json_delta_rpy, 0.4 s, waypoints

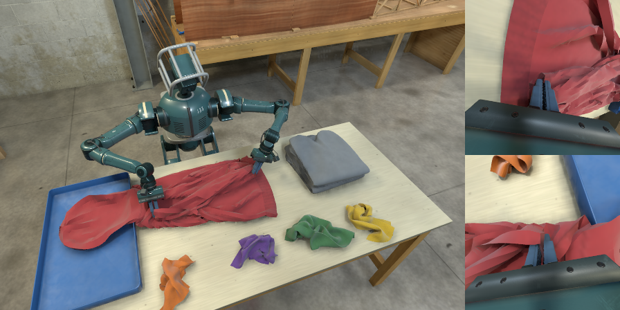R 545 -262 851, 57 1 -82, 1 -100 0, 7. L 450 257 868, 17 -44 -88, -3 -90 44, 3. Base. Camera 1340 -149 1938, -68 22 -70, 30 95 0

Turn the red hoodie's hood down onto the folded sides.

{"right": {"position": {"x": 0.0, "y": -0.1, "z": 0.0}, "grip": 0.07}, "left": {"position": {"x": 8.9, "y": 3.7, "z": -15.7}, "rotation": {"roll": -0.3, "pitch": 0.6, "yaw": 0.0}, "grip": 0.00}, "base": {"forward": -0.1, "left": 0.2, "turn_left": 0.0}}
